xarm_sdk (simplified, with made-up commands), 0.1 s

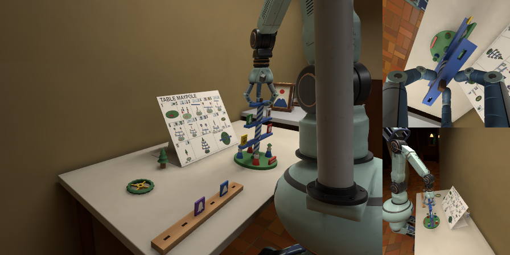R 251 -223 242, -2 -6 -100, 100 2 -2, 34, tips 0 -28 132, 20 12 132, -20 12 132. Base. Camera -168 641 393, 65 -71 -26, -74 -68 2
arm.set_servo_cartesian([251.4, -222.8, 241.8, -178.6, 3.1, 91.0])
arm.set_gripper_position(204)
arm.move_thumb(0.0, -27.7, 132.3)
arm.move_index(20.2, 12.3, 131.8)
arm.move_middle(-20.2, 12.5, 131.7)
base.move(0.0, 0.0, 0.0)

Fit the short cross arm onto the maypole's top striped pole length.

arm.set_gripper_position(263)
arm.move_thumb(0.0, -29.7, 132.3)
arm.move_index(25.2, 15.3, 132.8)
arm.move_middle(-25.2, 14.5, 132.8)
base.move(-0.1, 0.0, 0.0)
